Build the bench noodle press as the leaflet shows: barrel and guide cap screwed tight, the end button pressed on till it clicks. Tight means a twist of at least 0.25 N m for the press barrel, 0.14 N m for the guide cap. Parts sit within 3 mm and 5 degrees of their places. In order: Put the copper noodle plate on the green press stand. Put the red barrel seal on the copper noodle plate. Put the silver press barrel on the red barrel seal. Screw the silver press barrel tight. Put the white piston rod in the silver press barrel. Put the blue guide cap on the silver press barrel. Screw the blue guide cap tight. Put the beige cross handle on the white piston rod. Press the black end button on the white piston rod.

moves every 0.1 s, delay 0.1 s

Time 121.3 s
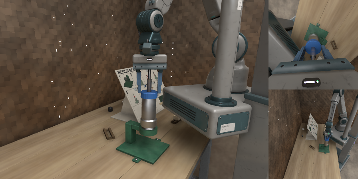C514 R512538408501600500402501518057e557411441

R501500500500554501500
R501500500501553501500
R501500500501553500500
R501500500501554501500
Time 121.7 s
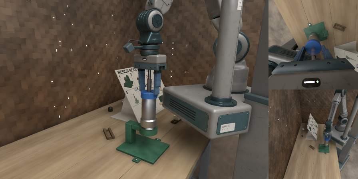C514 R512538408501600499440501580057e558409435

R501500500501554501500
R501500500501554500500
R501500500501554500500
R501500500501550500500
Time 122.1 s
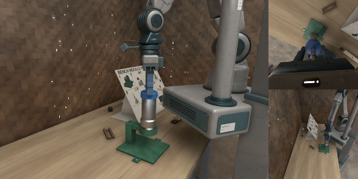C514 R512538408500600499511501599057e560409431

R501500499501542500500
R501500499501535500500
R501500499501532500500
R501500499500528500500
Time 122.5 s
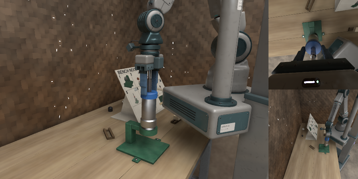C514 R512538408499600499564501577057e561408429

R501500499500522500500
R501500499500516500500
R501500500500514500500
R500500500500512500500
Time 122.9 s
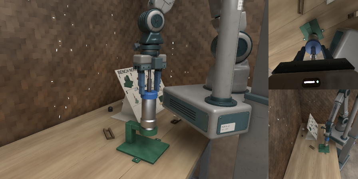C514 R512538408499600500583501556057e561408427

R500500500500509500500
R500500500500507500500
R500500500500506500500
R500500500500505500500
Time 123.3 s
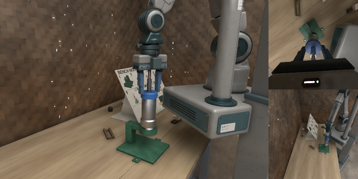C514 R512538408499600500589501546057e561408427

R501500500500505500500
R501500500500505500500
R501500500500506500500
R500500501500506500500
